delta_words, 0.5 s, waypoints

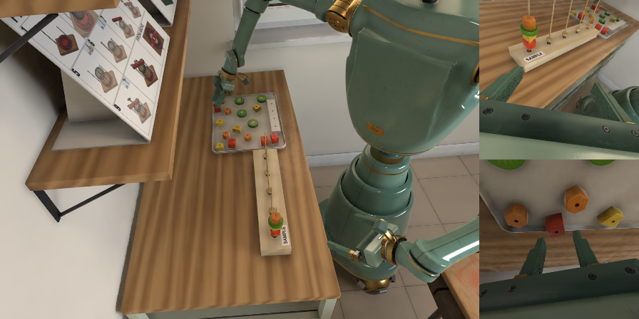R -159 904 1226, -44 88 -15, 32 0 -95, 43. L 232 816 503, -61 45 65, 73 0 68, 110. Camera 1719, -5 72 69, 100 6 0

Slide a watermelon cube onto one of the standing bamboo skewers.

R right 1 down 26 away 2 tipaway 0 close 5 L right 0
